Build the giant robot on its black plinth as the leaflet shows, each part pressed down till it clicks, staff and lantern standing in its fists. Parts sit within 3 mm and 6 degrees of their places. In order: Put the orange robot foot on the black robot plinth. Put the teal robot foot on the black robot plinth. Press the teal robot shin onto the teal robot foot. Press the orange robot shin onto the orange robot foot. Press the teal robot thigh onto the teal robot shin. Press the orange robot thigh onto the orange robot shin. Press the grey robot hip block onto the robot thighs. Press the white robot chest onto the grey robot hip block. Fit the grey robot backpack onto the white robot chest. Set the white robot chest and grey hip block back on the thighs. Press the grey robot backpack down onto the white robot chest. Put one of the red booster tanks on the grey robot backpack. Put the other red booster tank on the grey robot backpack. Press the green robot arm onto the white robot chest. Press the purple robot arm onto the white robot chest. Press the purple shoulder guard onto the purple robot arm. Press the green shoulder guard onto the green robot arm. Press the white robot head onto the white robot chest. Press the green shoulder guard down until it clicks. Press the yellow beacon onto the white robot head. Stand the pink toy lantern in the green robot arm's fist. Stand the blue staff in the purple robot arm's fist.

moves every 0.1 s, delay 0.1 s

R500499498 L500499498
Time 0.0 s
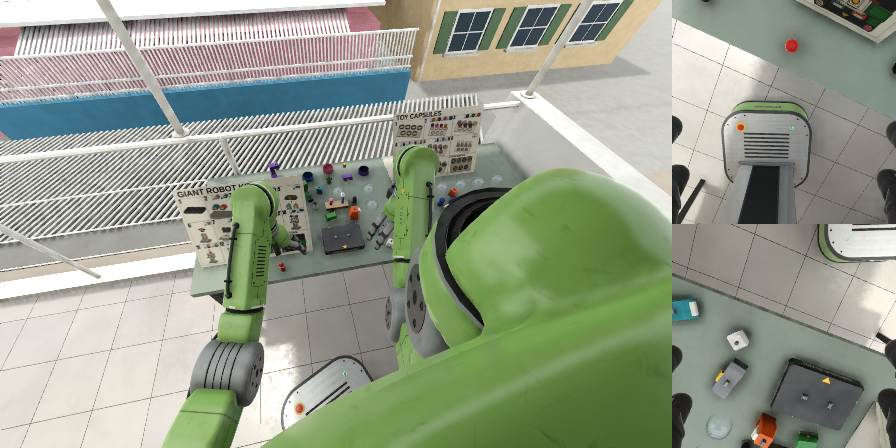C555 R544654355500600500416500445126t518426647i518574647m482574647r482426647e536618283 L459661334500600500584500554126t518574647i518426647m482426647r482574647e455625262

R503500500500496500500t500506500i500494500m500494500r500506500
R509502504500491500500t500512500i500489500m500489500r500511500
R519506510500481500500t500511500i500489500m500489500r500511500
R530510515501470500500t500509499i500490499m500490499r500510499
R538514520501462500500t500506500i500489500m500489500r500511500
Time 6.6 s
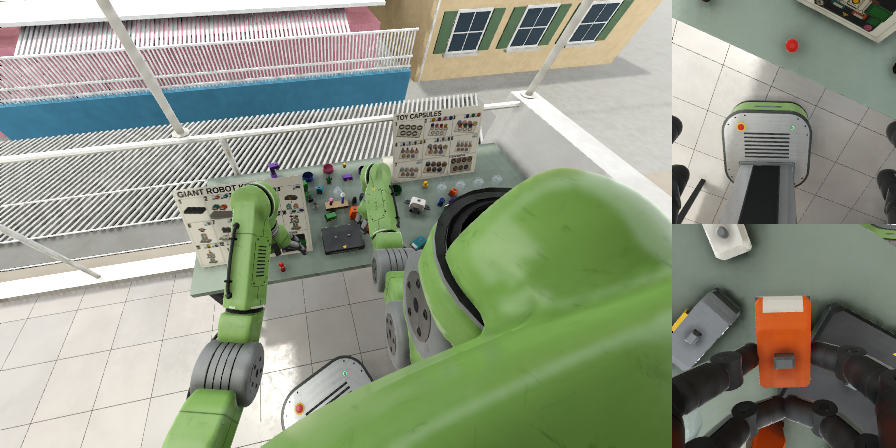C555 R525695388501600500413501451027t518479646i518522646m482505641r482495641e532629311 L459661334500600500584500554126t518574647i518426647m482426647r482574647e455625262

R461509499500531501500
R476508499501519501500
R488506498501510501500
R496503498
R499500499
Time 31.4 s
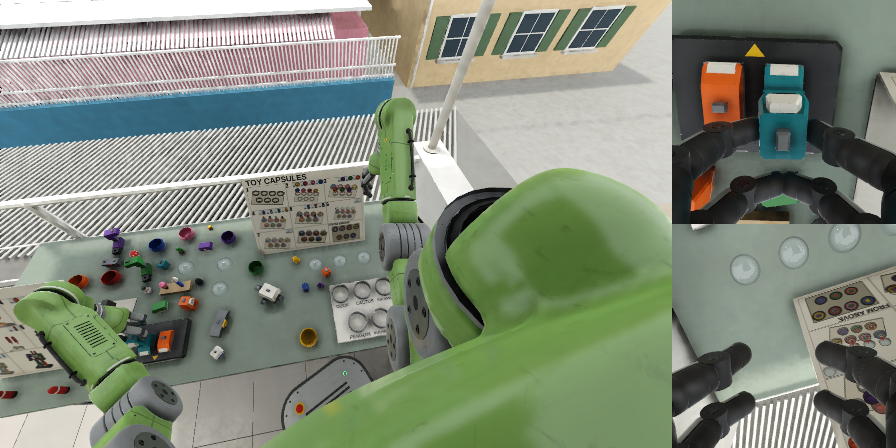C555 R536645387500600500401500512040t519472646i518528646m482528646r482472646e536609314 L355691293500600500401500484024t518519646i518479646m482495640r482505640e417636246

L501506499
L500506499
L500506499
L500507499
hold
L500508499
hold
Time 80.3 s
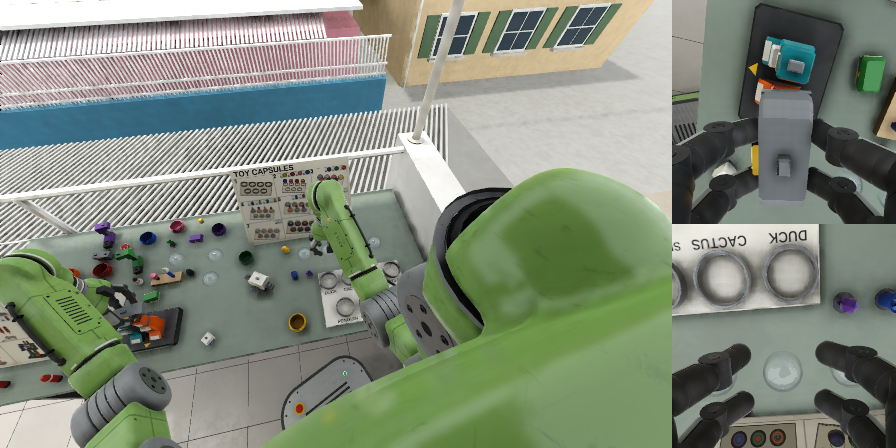C555 R495679355500600500401500487041t518471647i518528646m482529647r482471647e529631287 L357670298503600500473501596026t519521646i518480646m482479646r482520646e414625251

L490507496500510501500
L498504498500504501500
hold
L501499499
hold
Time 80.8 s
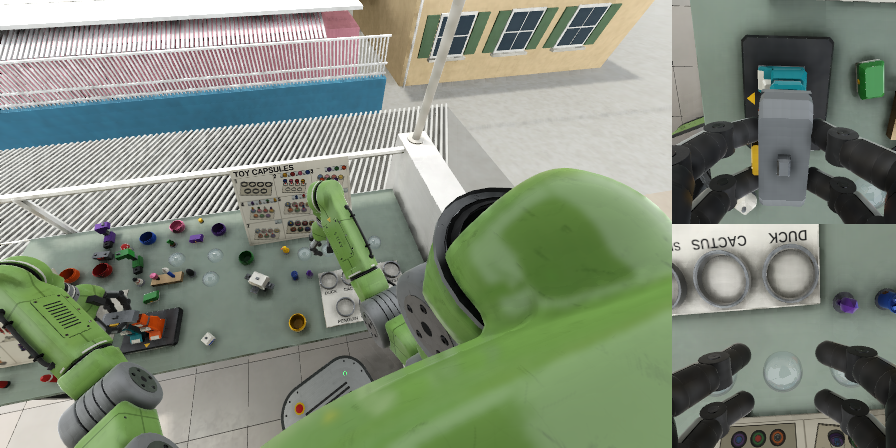C555 R495679355500600500401500487041t518471647i518528646m482529647r482471647e528631287 L354672297502600500482501598026t519521646i518480646m482479646r482520646e412625250

hold
L501502500501499501500
L501505501
L501508501
L501509500500499500500
L502509499
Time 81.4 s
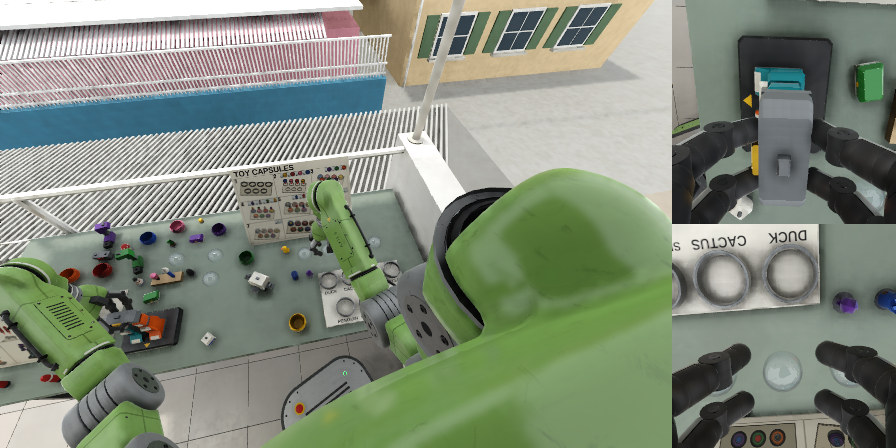C555 R495679355500600500401500487041t518471647i518528646m482529647r482471647e528631287 L354675298502600500481500598025t519521645i518479646m482479646r482520646e413626250

L501509499
L500506500
L501507499
L501508499
L500509499
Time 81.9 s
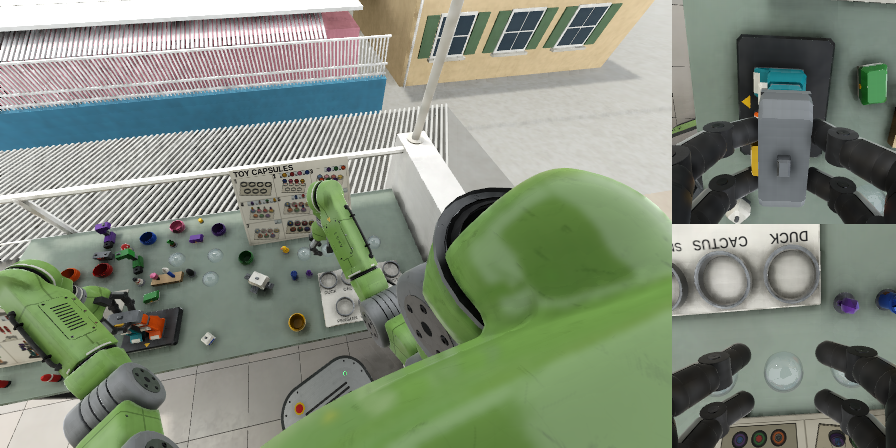C555 R494679355500600500401500487041t518471647i518528646m482529647r482471647e527631288 L353676298501600500480500598025t519521645i518479646m482479646r482520646e412626251

hold
L501510499
hold
hold
L499502500t500487495i500521492m500521492r500479492
L500502499t500499500i500501500m500501500r500499500
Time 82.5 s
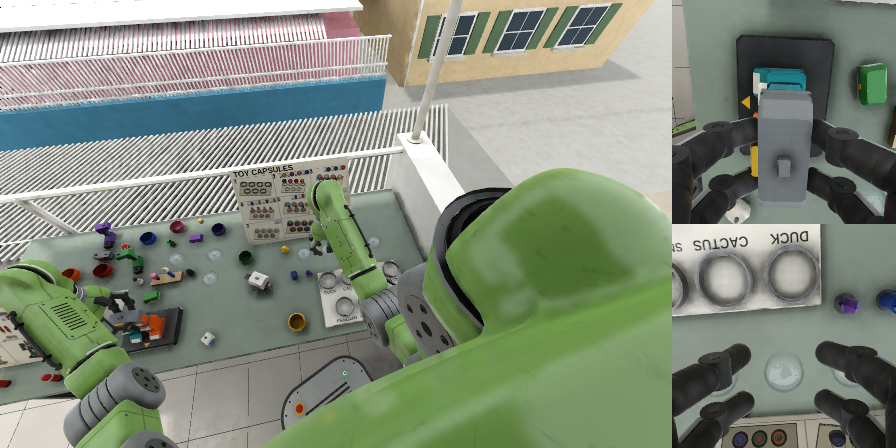C555 R494679355500600500401500487041t518471647i518528646m482529647r482471647e527632288 L353676298501600500480500598025t519521645i518479646m482479646r482520646e411626251

L501501499t500501500i500499500m500499500r500501500
L501499499t500502500
Lt500502500i500499500m500499500r500502500
L501497498t500503500i500499500m500499500r500502500
L501493499t500507500i500493500m500493500r500509500
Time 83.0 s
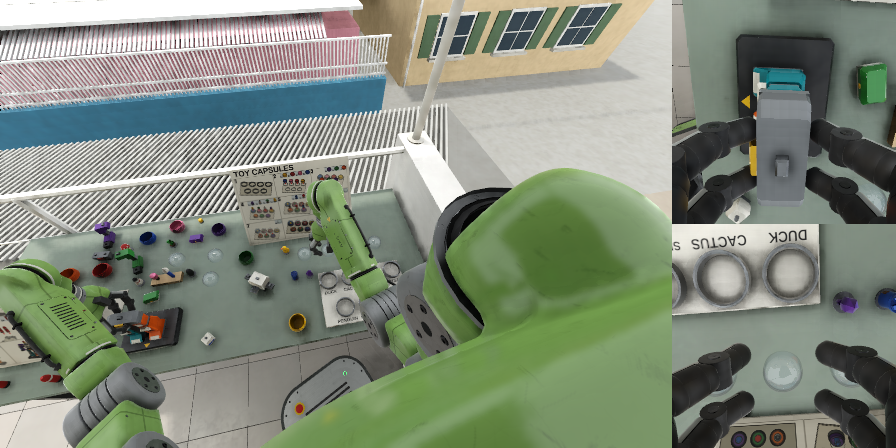C555 R495679355500600500401500487041t518471647i518528646m482529647r482471647e528631287 L354676298502600500480500598032t519523646i518476647m482475646r482522646e413626250

L502489500t500506501i500493500
L505484501500497500500m500495500
L510480503500492500500t500502501
L522482509500481500500
L534488515500471500500
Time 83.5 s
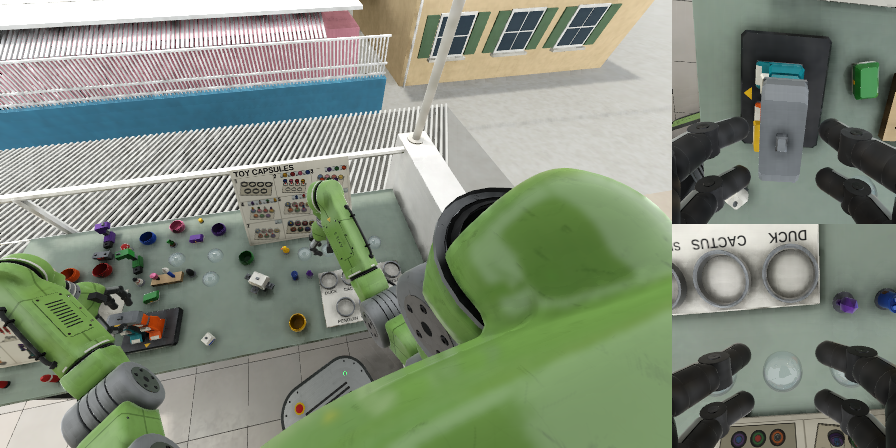C555 R495679355500600500401500487041t518471647i518528646m482529647r482471647e529631287 L357668299501600501471500596045t519530647i518469647m482469647r482531646e415625251

L544496520500461500500
L552503523500454500500
L555507525500451499500
L554508525500451499500
L554509525500451499500
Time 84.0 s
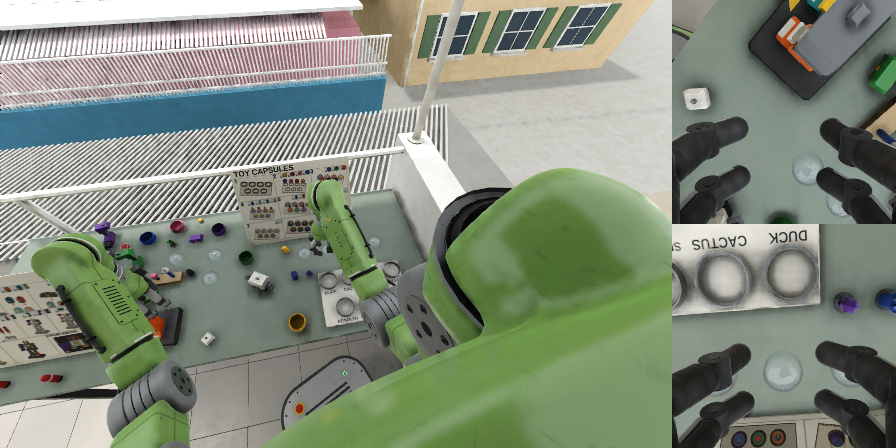C555 R495679355500600500401500487041t518471647i518528646m482529647r482471647e528631287 L382669311500600502411499546046t519530647i518469647m482469647r482531646e428632252

L554510525500451499500
L554509524500451499500
L554509524500451499500
L554510524500451499500
L553511524501452499500
